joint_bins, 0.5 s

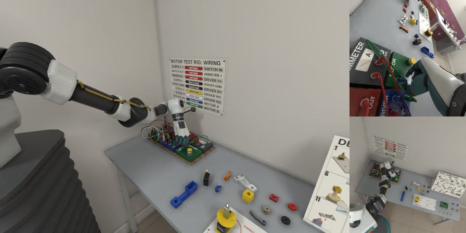R joints 32 37 38 15 -105 135, 313 -605 58, 8 14 -99, -97 -21 -10, 11, tips 15 29 125, 15 65 126, 6 44 74, -10 40 66, -22 39 59. Torso joints 452. Base. Camera -463 -476 580, 91 -11 -41, -15 -99 -7

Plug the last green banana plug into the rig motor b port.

125 129 130 130 128 129 5 128 133 128 129 123 128 128 128 128 128 128 128 128 128 128 128 128 128 128
